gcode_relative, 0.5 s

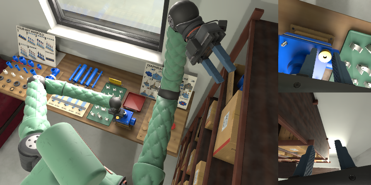R 423 -305 1091, -63 -76 -13, 4 -19 98, 40. L 575 178 116, 0 0 -100, -14 99 0, 31. Base. Camera 46 -250 1482, 49 23 -84, 44 -90 1

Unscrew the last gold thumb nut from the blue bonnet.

T2 G91 G1 X0.2 Y-0.9 Z-0.1 A-0.1 B0.0 C-61.2 S30.7
